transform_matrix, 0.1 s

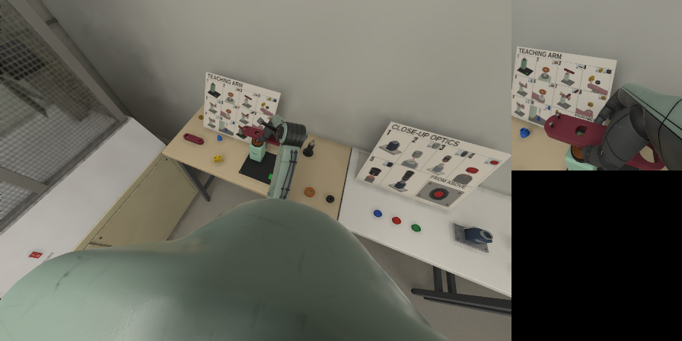R 612 127 196, 7 53 -84, 99 -13 0, 26, tips 20 25 148, 20 86 150, 8 55 76, -14 51 67. Base. Head 16 60. Camera 94 18 785, 48 13 -87, 27 -96 0
matrix: 0.112 0.991 0.071 0.612 0.835 -0.133 0.534 0.127 0.539 0.000 -0.843 0.196; gripper: 0.026; thumb: 0.020 0.025 0.148; index: 0.020 0.086 0.150; middle: 0.008 0.055 0.076; ring: -0.014 0.051 0.067
base: 0.000 0.000 0.000
head: 0.274 1.049

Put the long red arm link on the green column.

matrix: 0.113 0.991 0.072 0.613 0.835 -0.134 0.534 0.127 0.539 -0.001 -0.842 0.194; gripper: 0.011; thumb: 0.023 0.055 0.140; index: 0.025 0.055 0.141; middle: 0.008 0.054 0.077
